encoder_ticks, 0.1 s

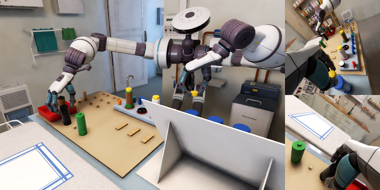R joints -28 121 62 88 76 -59 49, 882 -460 102, 0 0 -100, 97 -26 0, 54, tips 21 21 153, 30 95 155, 6 95 154. L joints 131 47 -75 96 113 -76 -27, 745 127 213, 0 0 -100, -21 98 0, 22, tips 22 -37 153, 30 -79 154, 6 -80 154. Torso joints 282. Base. Camera 1444 192 479, -85 -36 -38, -38 92 -2
1727,3423,2757,3050,2911,1380,2607,54,21,21,153,30,95,155,6,95,154,3542,2588,1198,3138,3333,1186,1735,22,22,-37,153,30,-79,154,6,-80,154,282,0,0,2048

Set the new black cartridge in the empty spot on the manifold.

1722,3422,2752,3053,2906,1389,2613,55,21,20,153,30,95,155,6,95,154,3542,2588,1198,3138,3333,1186,1735,7,22,-52,149,30,-69,152,7,-74,151,282,0,0,2048
